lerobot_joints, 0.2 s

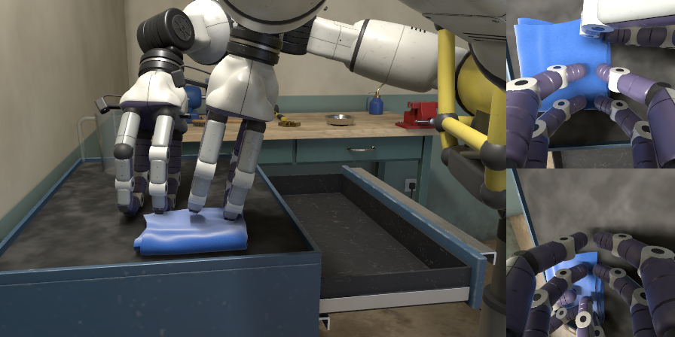R joints 105 6 -101 76 123 -56 143, 710 228 993, -4 54 -84, 14 -83 -54, 8, tips 29 -16 234, 29 17 235, -29 16 234, -29 -17 234. L joints 114 41 -98 124 -85 88 5, 587 229 1004, 25 7 -97, 23 -97 -1, 13, tips 30 20 234, 29 -19 234, -29 -19 235, -29 19 235. Torso joints 565. Camera 404 945 1242, 16 -96 -24, -99 -16 0
{"right_j1.pos": 104.8, "right_j2.pos": 6.3, "right_j3.pos": -100.5, "right_j4.pos": 76.4, "right_j5.pos": 123.2, "right_j6.pos": -56.4, "right_j7.pos": 143.3, "right_grip.pos": 4, "right_thumb_x.pos": 29.1, "right_thumb_y.pos": -16.2, "right_thumb_z.pos": 234.5, "right_index_x.pos": 29.5, "right_index_y.pos": 17.0, "right_index_z.pos": 234.6, "right_middle_x.pos": -29.5, "right_middle_y.pos": 15.7, "right_middle_z.pos": 234.3, "right_ring_x.pos": -29.5, "right_ring_y.pos": -16.7, "right_ring_z.pos": 234.2, "left_j1.pos": 114.4, "left_j2.pos": 41.5, "left_j3.pos": -98.4, "left_j4.pos": 124.1, "left_j5.pos": -85.4, "left_j6.pos": 88.2, "left_j7.pos": 4.8, "left_grip.pos": 7, "left_thumb_x.pos": 29.8, "left_thumb_y.pos": 19.7, "left_thumb_z.pos": 234.3, "left_index_x.pos": 29.5, "left_index_y.pos": -19.2, "left_index_z.pos": 234.4, "left_middle_x.pos": -29.5, "left_middle_y.pos": -19.3, "left_middle_z.pos": 234.5, "left_ring_x.pos": -29.5, "left_ring_y.pos": 19.4, "left_ring_z.pos": 234.5, "t1.pos": 565.3}

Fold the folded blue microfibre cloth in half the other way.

{"right_j1.pos": 104.8, "right_j2.pos": 6.4, "right_j3.pos": -100.7, "right_j4.pos": 76.7, "right_j5.pos": 122.9, "right_j6.pos": -56.0, "right_j7.pos": 143.4, "right_grip.pos": 4, "right_thumb_x.pos": 29.0, "right_thumb_y.pos": -16.2, "right_thumb_z.pos": 234.5, "right_index_x.pos": 29.5, "right_index_y.pos": 17.0, "right_index_z.pos": 234.2, "right_middle_x.pos": -29.5, "right_middle_y.pos": 23.2, "right_middle_z.pos": 237.1, "right_ring_x.pos": -29.5, "right_ring_y.pos": -16.7, "right_ring_z.pos": 234.2, "left_j1.pos": 114.5, "left_j2.pos": 41.5, "left_j3.pos": -98.2, "left_j4.pos": 124.8, "left_j5.pos": -85.3, "left_j6.pos": 88.3, "left_j7.pos": 5.4, "left_grip.pos": 7, "left_thumb_x.pos": 29.8, "left_thumb_y.pos": 20.0, "left_thumb_z.pos": 234.4, "left_index_x.pos": 29.5, "left_index_y.pos": -19.6, "left_index_z.pos": 234.6, "left_middle_x.pos": -29.5, "left_middle_y.pos": -20.0, "left_middle_z.pos": 234.3, "left_ring_x.pos": -29.5, "left_ring_y.pos": 22.1, "left_ring_z.pos": 235.4, "t1.pos": 565.2}
